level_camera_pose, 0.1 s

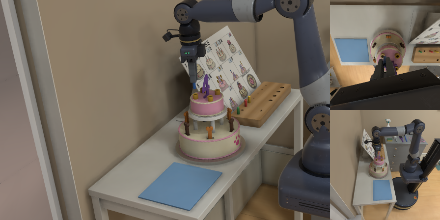R 28 635 1632, 1 100 0, 24 0 97, 9. Base. Camera 1740, -4 41 91, 99 11 0
R507659658501600500524500597009 B500500500

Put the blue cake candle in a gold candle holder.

R507660655501600500524500597008
